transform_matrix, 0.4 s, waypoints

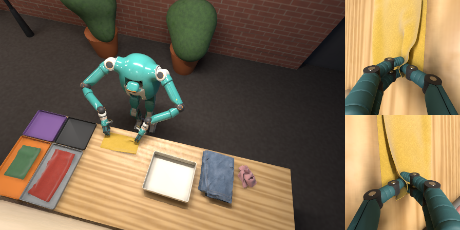R 539 -142 826, 58 34 -74, 78 0 62, 0, tips 0 -2 145, 12 3 147, -12 4 147. L 537 135 828, 58 -34 -74, -79 0 -61, 0, tips 0 4 146, 12 -5 147, -12 -2 147. Base. Camera 1102 514 2483, -48 -6 -87, -23 97 5
right matrix: -0.211 0.785 0.582 0.539 0.940 0.000 0.341 -0.142 0.268 0.620 -0.738 0.826; gripper: 0.000; thumb: 0.000 -0.002 0.145; index: 0.012 0.003 0.147; middle: -0.012 0.004 0.147
left matrix: -0.210 -0.790 0.576 0.537 -0.940 0.001 -0.341 0.135 0.269 -0.613 -0.742 0.828; gripper: 0.000; thumb: 0.000 0.004 0.146; index: 0.012 -0.005 0.147; middle: -0.012 -0.002 0.147
base: 0.000 0.000 0.000

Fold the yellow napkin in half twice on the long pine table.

right matrix: -0.211 0.785 0.583 0.546 0.940 0.000 0.340 -0.142 0.267 0.620 -0.738 0.831; thumb: 0.000 0.012 0.136; index: 0.012 -0.008 0.140; middle: -0.012 -0.008 0.140
left matrix: -0.210 -0.789 0.577 0.544 -0.940 0.001 -0.341 0.135 0.269 -0.614 -0.742 0.833; thumb: 0.000 -0.012 0.136; index: 0.012 0.006 0.140; middle: -0.012 0.008 0.140
